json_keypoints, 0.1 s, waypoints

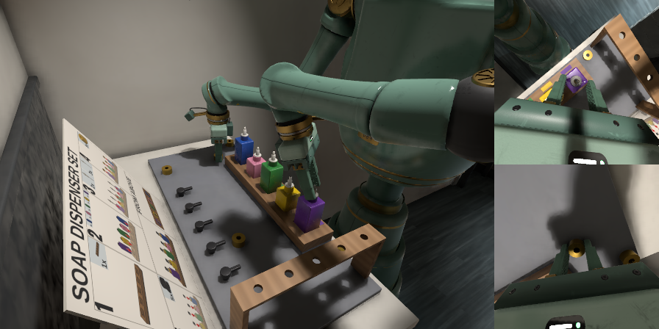R 379 -345 26, 0 0 -100, -34 -94 0, 29. L 337 40 150, -25 31 -92, 78 62 0, 39. Base. Camera 687 368 493, -42 -73 -54, -88 48 4
{"right": {"points": [379.3, -344.7, 146.4, 387.8, -321.8, 26.4, 371.0, -367.7, 26.4]}, "left": {"points": [366.4, 2.3, 260.5, 360.0, 57.9, 150.4, 313.9, 21.4, 150.4]}, "base": [0.0, 0.0, 0.000]}

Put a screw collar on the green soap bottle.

{"right": {"points": [379.3, -344.2, 146.8, 382.5, -334.8, 26.8, 375.4, -353.7, 26.8]}, "left": {"points": [366.3, 3.0, 260.8, 364.2, 61.2, 150.3, 309.7, 18.2, 150.5]}, "base": [0.4, 0.4, -0.001]}
